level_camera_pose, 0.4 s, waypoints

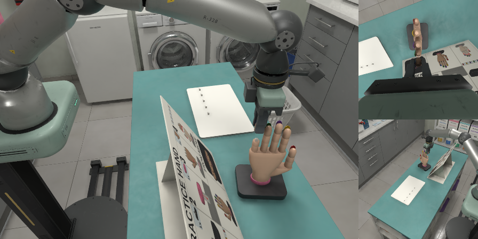R 173 390 439, -1 100 0, -7 0 -100, 16. Base. Camera 623, -3 64 77, 100 5 0
R543598360499600500493500400016 B500500500

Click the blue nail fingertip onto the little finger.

R543601359500600500493499400000
